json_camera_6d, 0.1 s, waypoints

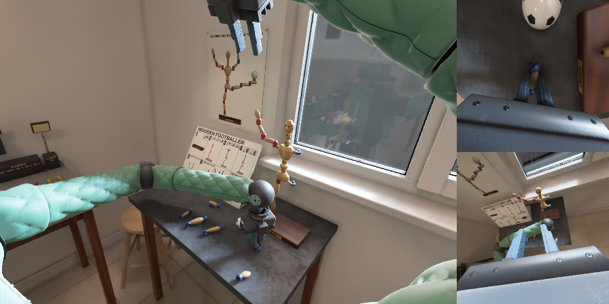R 42 -224 480, 27 48 83, 78 40 -49, 32. L 97 325 811, -3 92 40, 95 -10 28, 15. Camera 630, 2 -92 -39
{"right": {"position": [0.042, -0.224, 0.480], "rotation": [0.564, -0.781, 0.270, 0.780, 0.395, -0.485], "gripper": 0.032}, "left": {"position": [0.097, 0.325, 0.811], "rotation": [-0.297, -0.386, 0.873, 0.954, -0.096, 0.283], "gripper": 0.015}}

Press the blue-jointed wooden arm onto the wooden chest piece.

{"right": {"position": [0.043, -0.223, 0.480], "rotation": [0.558, -0.786, 0.267, 0.781, 0.388, -0.489], "gripper": 0.032}, "left": {"position": [0.097, 0.326, 0.811], "rotation": [-0.305, -0.384, 0.871, 0.952, -0.100, 0.290], "gripper": 0.000}}
